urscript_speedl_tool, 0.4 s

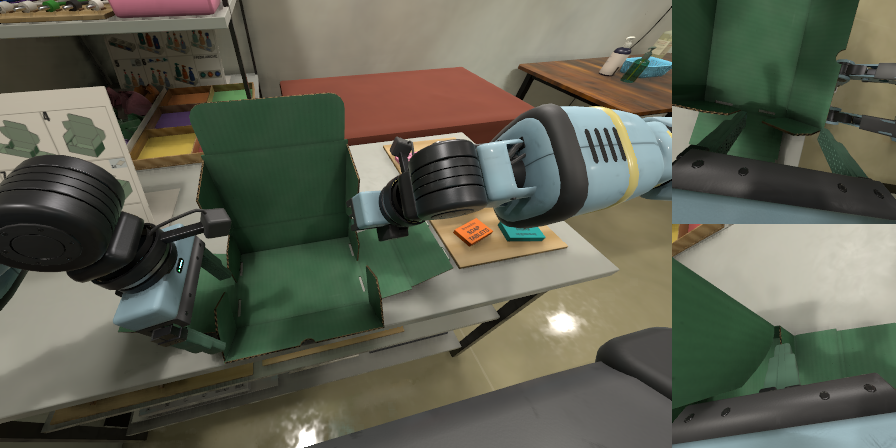R 42 338 305, -37 81 45, 91 23 34, 0. L -170 341 147, 24 97 5, 20 0 -98, 99. Base. Head -13 48. Camera 422, 0 75 67, 100 0 0

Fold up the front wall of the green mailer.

speedl(in_tool([0.000, 0.000, 0.000, 0.00, 0.00, 0.00]), a=5) # right
rq_move(255) # right
speedl(in_tool([0.005, -0.055, -0.016, 0.00, 0.09, 0.01]), a=5) # left
rq_move(41) # left
set_base([0.000, 0.000, 0.000])
set_head([0.00, 0.00])
